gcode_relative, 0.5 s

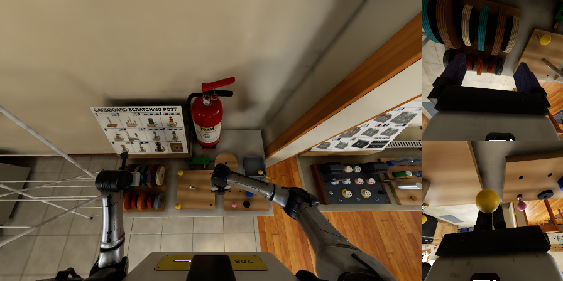R 238 -46 67, -36 -2 -93, 11 -99 -3, 7. L 288 347 189, 14 1 -99, 1 -100 0, 94. Base. Head 0 69. Camera 216 0 873, 36 0 -93, 0 -100 0

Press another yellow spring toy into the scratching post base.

T1 G91 G1 X21.4 Y6.8 Z14.0 A2.9 B-15.1 C-0.4 S0.0
